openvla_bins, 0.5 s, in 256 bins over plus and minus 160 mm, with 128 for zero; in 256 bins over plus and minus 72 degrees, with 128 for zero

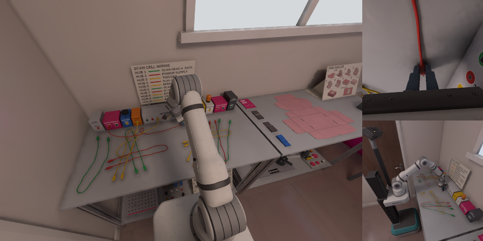R 11 24 991, 32 58 75, -39 -64 66, 11. Base. Camera 727, 0 -72 -70

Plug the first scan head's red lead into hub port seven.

123 108 114 129 97 97 0 128 128 128
